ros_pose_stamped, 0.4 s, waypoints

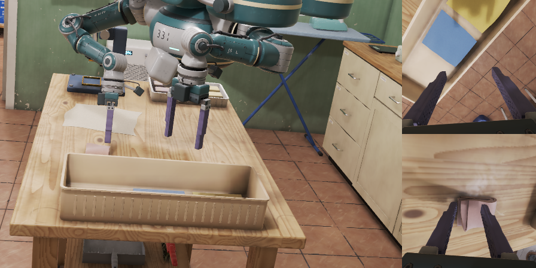R 217 -121 44, 24 22 -95, 69 65 33, 42. L 392 281 227, 0 0 -100, 0 100 0, 80. Camera 1497 1075 752, -78 -52 -35, -60 79 14
right_pose: {position: {x: 0.2171, y: -0.1210, z: 0.0445}, orientation: {x: 0.392, y: 0.905, z: 0.151, w: 0.067}}
right_gripper: {position: 0.0419}
left_pose: {position: {x: 0.3924, y: 0.2815, z: 0.2270}, orientation: {x: 0.000, y: -1.000, z: 0.001, w: 0.000}}
left_gripper: {position: 0.0800}

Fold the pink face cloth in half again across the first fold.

right_pose: {position: {x: 0.2173, y: -0.1205, z: 0.0243}, orientation: {x: 0.391, y: 0.904, z: 0.157, w: 0.070}}
left_pose: {position: {x: 0.3925, y: 0.2816, z: 0.2270}, orientation: {x: 0.000, y: -1.000, z: 0.000, w: 0.000}}
